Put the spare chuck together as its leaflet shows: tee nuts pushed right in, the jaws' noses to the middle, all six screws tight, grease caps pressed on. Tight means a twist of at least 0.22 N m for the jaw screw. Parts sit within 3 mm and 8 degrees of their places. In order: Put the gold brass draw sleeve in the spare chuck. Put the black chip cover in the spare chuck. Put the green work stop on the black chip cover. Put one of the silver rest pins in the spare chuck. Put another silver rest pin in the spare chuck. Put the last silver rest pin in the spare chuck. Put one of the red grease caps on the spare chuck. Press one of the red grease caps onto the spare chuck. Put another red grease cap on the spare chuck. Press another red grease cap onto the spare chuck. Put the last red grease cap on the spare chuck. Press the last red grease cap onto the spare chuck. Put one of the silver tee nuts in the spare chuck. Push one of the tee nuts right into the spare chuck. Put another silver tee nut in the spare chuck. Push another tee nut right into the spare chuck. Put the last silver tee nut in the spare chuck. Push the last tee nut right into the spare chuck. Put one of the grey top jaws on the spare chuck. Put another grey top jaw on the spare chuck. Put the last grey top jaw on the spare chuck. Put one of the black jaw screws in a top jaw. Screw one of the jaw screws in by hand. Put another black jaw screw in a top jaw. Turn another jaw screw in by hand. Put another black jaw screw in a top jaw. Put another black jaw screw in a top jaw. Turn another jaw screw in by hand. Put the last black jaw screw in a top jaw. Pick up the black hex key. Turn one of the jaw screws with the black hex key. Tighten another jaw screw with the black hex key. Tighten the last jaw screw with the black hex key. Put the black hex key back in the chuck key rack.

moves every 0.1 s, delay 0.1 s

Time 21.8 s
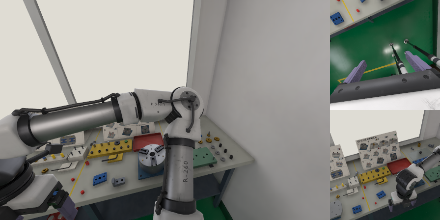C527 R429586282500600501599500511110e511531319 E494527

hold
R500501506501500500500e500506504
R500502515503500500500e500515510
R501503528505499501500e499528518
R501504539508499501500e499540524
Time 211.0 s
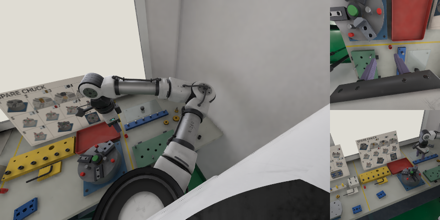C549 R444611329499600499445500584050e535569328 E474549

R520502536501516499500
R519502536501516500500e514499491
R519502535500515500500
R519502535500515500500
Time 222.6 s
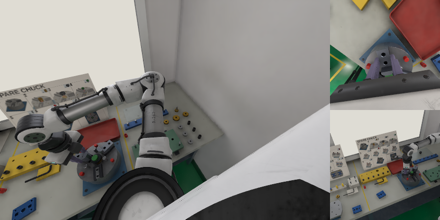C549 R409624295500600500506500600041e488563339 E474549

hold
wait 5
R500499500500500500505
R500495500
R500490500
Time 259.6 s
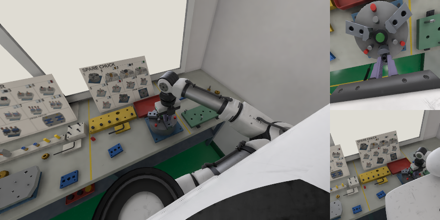C549 R503619341499600501590500544015e574570285 E474549

R500504500
R500504500
R500503500
hold
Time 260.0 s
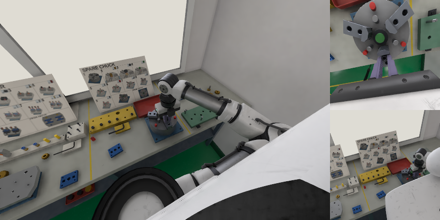C549 R503620341499600501590500543015e574571285 E474549

hold
R500500500500493500500
R500500500500486500500
R500501500500483500500e500501499
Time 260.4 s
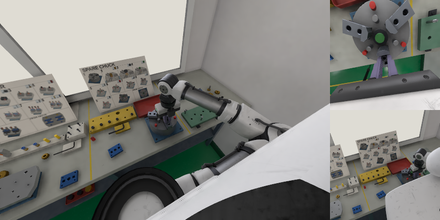C549 R503621341500600501587500549015e574571285 E474549

R500501501500483500500
R501500501500484500500
R500500501500486500500
R500500500500491500500
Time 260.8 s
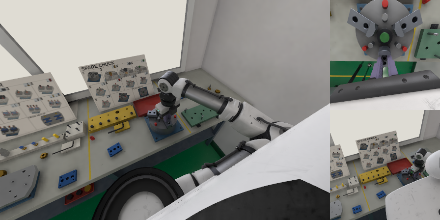C549 R503618341499600501574500568015e574570285 E474549

hold
R500501500500498500500
R500501500500500500500
R500501499500507500500
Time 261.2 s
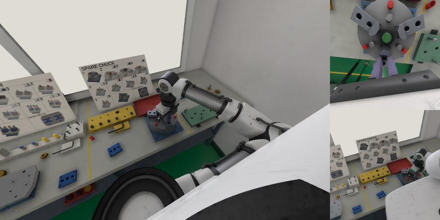C549 R503618341499600501570500572015e574570285 E474549

R499501499500514500500
R499501499500518500500e500495500
R499501499499520500500
R499501499500520501500
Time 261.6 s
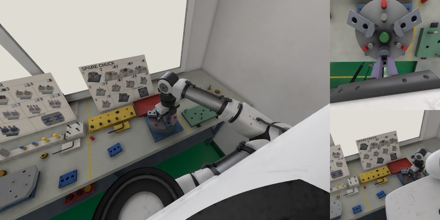C549 R503620341500600501583500556015e574570285 E474549

R499501499500519501500
R499501500499519500500
R499501500499519500500e499494501
R499501499500519500500
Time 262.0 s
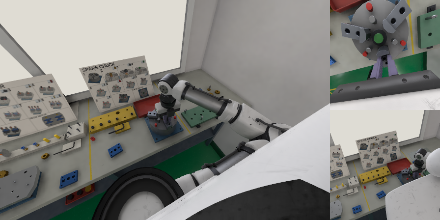C549 R503620341500600501596500528015e574569285 E474549

R499501499500518500500
R499501500500512500500
hold
hold
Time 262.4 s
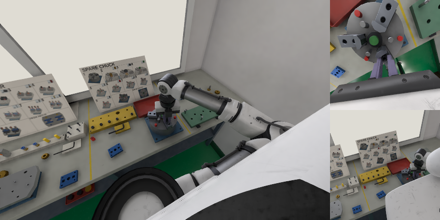C549 R502620341500600501599500511015e574568285 E474549

R500501500500500500515
R500501500500500500506
hold
hold
hold
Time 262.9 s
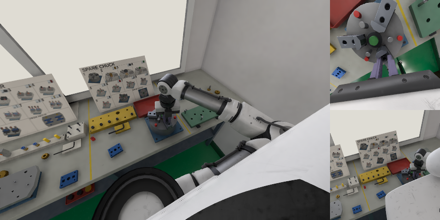C549 R502621341500600501599500510021e574568285 E474549

hold
R500500500500499500500
R500499500500492500500
R501499500500484500500
R501499500500481500500
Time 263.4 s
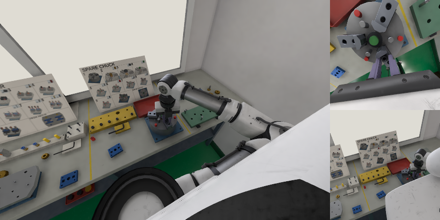C549 R502620341500600501598500518021e574569285 E474549

R501500501500480500500e500501500
R501500501500480500500
R501500500500480500500
R501500500500480500500
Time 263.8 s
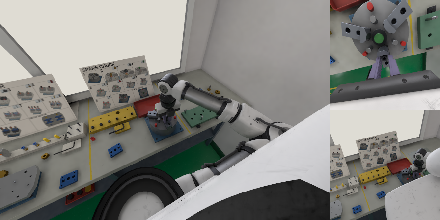C549 R503620341499600501589500546021e574570285 E474549

R501500501500480500500
R501500501500480500500
R501500501500482500500e500500500
R500500500500489500500
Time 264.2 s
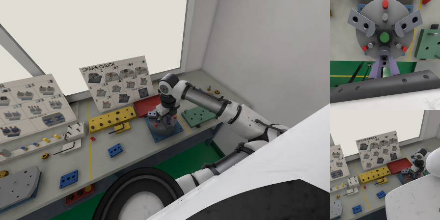C549 R503620341499600501572500570021e574572285 E474549

R500500500500496500500
hold
R500500500500500500479
R500500500
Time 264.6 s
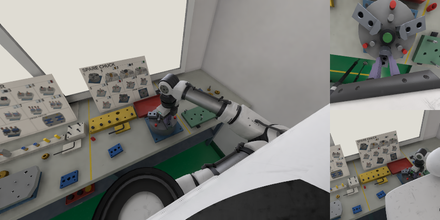C549 R503621341499600501567500574021e574572285 E474549

hold
hold
R500500500500501500500
R500501500500508500500
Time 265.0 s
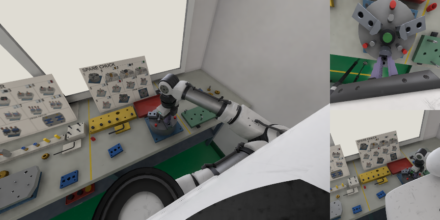C549 R503621341499600501567500574015e574572285 E474549

R499501499500516500500
R499501499500520500500
R499501499499520500500
R499501499499520500500
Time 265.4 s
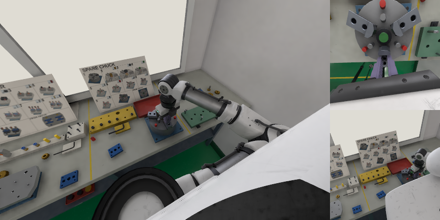C549 R503621341499600501584500554015e574571285 E474549

R499501499500520500500e500494500
R499501500500520500500
R499501500500520500500
R498501499500520500500
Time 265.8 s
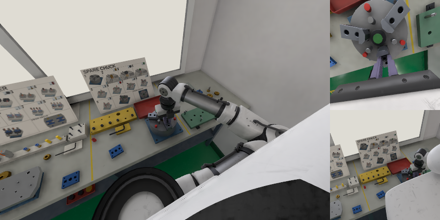C549 R503623341500600501596500528015e574572286 E474549

R498501499500518500515e499496499
R499501499500512501506
hold
hold
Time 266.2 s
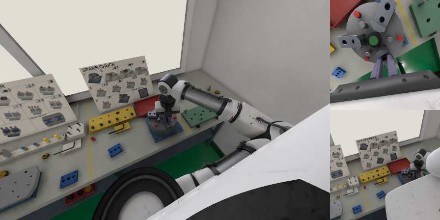C549 R502621341499600501600501510016e574568285 E474549

hold
hold
R500499501500498500500
R500499501500492500500
R501499500500485500500
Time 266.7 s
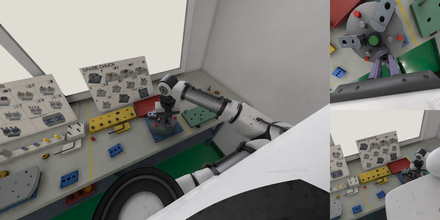C549 R502621341499600501599501512021e574569285 E474549

R501500500500481500500
R501500500500479500500
R501500501500479499500
R501500501500480499500e500500500
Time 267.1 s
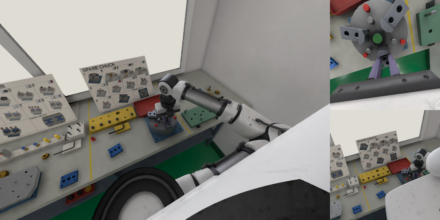C549 R503621341499600501592501539021e574571285 E474549

R501500500500481500500
R501500500500480500500
R501499501500480500500
R501501501500482500500e500501501
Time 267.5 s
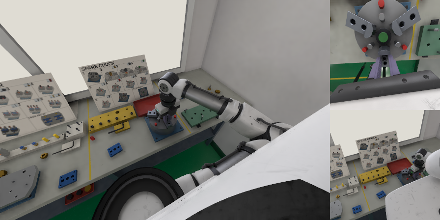C549 R503619341499600501577500564021e574570285 E474549

R500500501500488500500
R500500500
hold
R500500500500501500479
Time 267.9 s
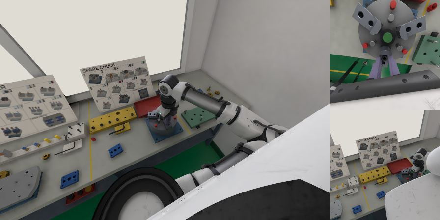C549 R503622341499600500567500575021e574573285 E474549

R500500500
hold
hold
hold
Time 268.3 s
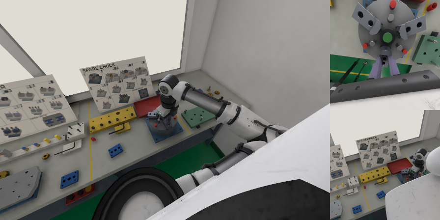C549 R503621341499600500567500574016e574573285 E474549

hold
R500500500500501500500
R500501500500508500500
R499501500500515500500
R499501499500519500500
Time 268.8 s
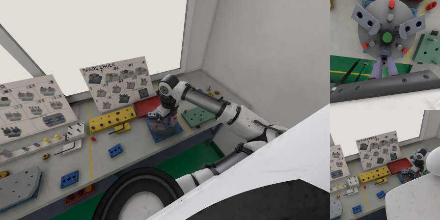C549 R503621341499600500573500569015e574573285 E474549

R499501499500520500500
R499501499500520500500e500495499
R499501499500520500500
R499501499500520500500
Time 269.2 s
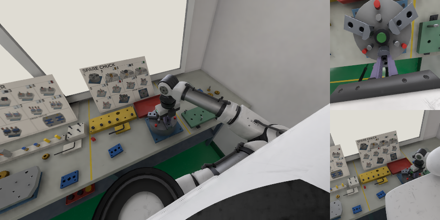C549 R503621341499600501589500545015e574571285 E474549

R499501499500520500500
R499501499500520500500
R498501500499519500514e499495500
R499501500499512500506
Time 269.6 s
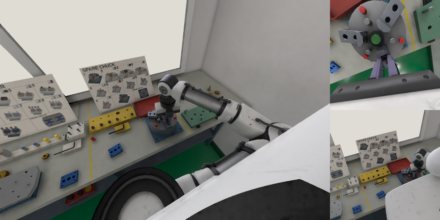C549 R503621341500600501598500518015e574569285 E474549

R499501500
hold
hold
hold
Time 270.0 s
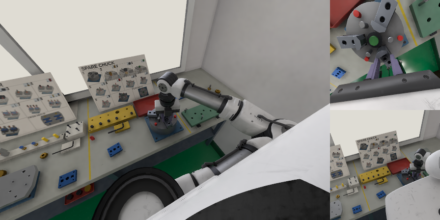C549 R502619341500600500599500511029e574566285 E474549

hold
hold
R500500500500499500500
R501499500500492500500
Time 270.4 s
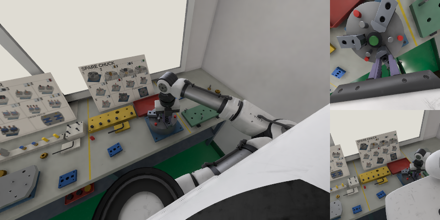C549 R502619341500600500599500511021e574566285 E474549

R501499500500485500500
R501499500500481500500
R501500501500480500500e501502499
R501500501500480500500
